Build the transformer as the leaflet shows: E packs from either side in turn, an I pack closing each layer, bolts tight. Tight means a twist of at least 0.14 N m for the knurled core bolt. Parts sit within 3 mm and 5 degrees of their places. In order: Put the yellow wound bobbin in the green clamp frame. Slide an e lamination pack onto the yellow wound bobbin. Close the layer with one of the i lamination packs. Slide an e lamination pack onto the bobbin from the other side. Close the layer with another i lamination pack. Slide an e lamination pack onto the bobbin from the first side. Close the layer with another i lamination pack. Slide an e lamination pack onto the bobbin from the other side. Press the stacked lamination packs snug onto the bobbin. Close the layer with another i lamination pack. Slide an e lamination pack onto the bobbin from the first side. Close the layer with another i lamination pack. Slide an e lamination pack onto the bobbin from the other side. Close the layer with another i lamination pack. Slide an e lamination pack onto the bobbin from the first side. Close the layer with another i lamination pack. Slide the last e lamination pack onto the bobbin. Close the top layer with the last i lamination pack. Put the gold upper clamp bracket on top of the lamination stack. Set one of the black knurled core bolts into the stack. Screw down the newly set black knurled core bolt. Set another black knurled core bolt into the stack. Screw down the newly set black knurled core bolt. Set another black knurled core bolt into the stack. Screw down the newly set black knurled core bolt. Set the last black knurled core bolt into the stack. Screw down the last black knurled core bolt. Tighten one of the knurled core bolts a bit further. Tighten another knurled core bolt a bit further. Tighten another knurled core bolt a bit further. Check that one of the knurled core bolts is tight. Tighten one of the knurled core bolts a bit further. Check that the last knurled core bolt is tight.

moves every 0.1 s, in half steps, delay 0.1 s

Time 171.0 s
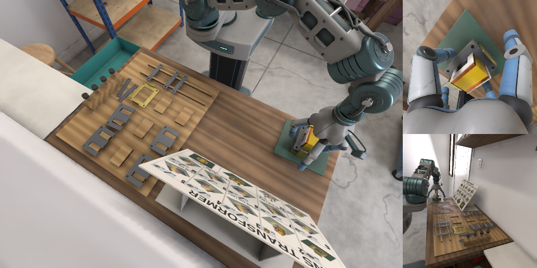C565 R591642311500600500412500548088t500448657i597500656m500555658r403500656e544554361

R498500501
R498500501
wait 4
R497500503
hold
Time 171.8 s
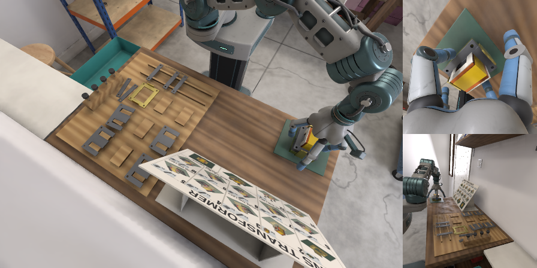C565 R591642312500600500412500548088t500448657i597500656m500555658r403500656e544554362

R496498501
Rt500501500
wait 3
R498500501
hold
R498500501
